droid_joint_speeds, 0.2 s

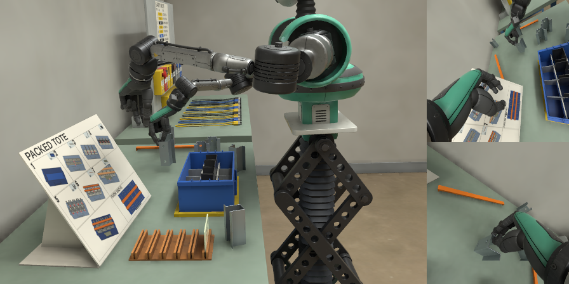R joints 55 36 -68 105 26 -83 71, 512 -99 111, 0 0 -100, 99 -16 0, 0, tips 15 40 124, 24 52 125, 6 52 125, -9 40 60, -21 40 54. L joints 80 71 -71 99 108 -67 -35, 484 265 264, 1 0 -100, -51 86 -1, 24, tips 15 -27 124, 24 -67 125, 6 -66 125, -10 -40 66, -22 -39 59. Torso joints 357. Base. Camera 215 1448 507, 7 -97 -25, -100 -6 -4

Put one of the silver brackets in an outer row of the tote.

[0.09, 0.01, 0.07, 0.07, 0.10, -0.13, -0.04, 1.00, 0.000, 0.000, 0.000, 0.001, 0.001, 0.005, 0.000, 0.000, 0.000, 0.000, 0.002, -0.008, -0.001, 0.004, -0.005, 0.00, 0.00, 0.00, 0.00, 0.00, 0.00, 0.00, 0.75, 0.000, 0.000, 0.000, 0.000, 0.000, 0.000, 0.000, 0.000, 0.000, 0.000, 0.000, 0.000, 0.000, 0.000, 0.000, 0.000, 0.000, 0.000, 0.00]
